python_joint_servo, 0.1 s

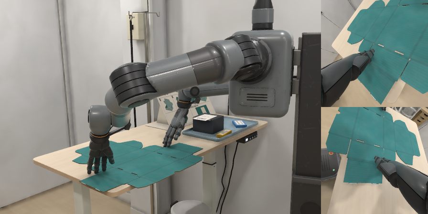R joints -5 62 -18 126 55 -79 -1, 395 -317 923, -35 -28 -90, 70 56 -44, 28, tips 58 103 74, 33 143 96, 6 153 102, -22 145 97. L joints 63 60 -86 104 70 -50 19, 538 160 913, -26 25 -93, -67 65 36, 28, tips 58 -103 74, 33 -143 96, 6 -154 101, -22 -144 97. Torso joints 766. Base. Camera -63 1154 1392, 36 -91 -21, -93 -36 -3
right.servo_j([-0.090, 1.087, -0.306, 2.193, 0.960, -1.371, -0.021])
right.gripper.move(0.028)
right.move_thumb(0.058, 0.103, 0.074)
right.move_index(0.033, 0.143, 0.096)
right.move_middle(0.006, 0.153, 0.102)
right.move_ring(-0.022, 0.145, 0.097)
left.servo_j([1.106, 1.042, -1.508, 1.816, 1.226, -0.881, 0.330])
left.gripper.move(0.028)
left.move_thumb(0.058, -0.103, 0.074)
left.move_index(0.033, -0.143, 0.096)
left.move_middle(0.006, -0.154, 0.101)
left.move_ring(-0.022, -0.144, 0.097)
torso.move(0.766)
base.move(0.000, 0.000, 0.000)

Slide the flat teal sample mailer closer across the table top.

right.servo_j([-0.071, 1.087, -0.326, 2.179, 0.967, -1.396, -0.024])
right.gripper.move(0.025)
right.move_thumb(0.059, 0.103, 0.074)
right.move_middle(0.006, 0.146, 0.109)
left.servo_j([1.112, 1.027, -1.514, 1.799, 1.251, -0.903, 0.312])
left.gripper.move(0.024)
left.move_thumb(0.057, -0.103, 0.074)
left.move_middle(0.006, -0.146, 0.109)
left.move_ring(-0.021, -0.144, 0.097)
base.move(-0.001, 0.000, 0.000)
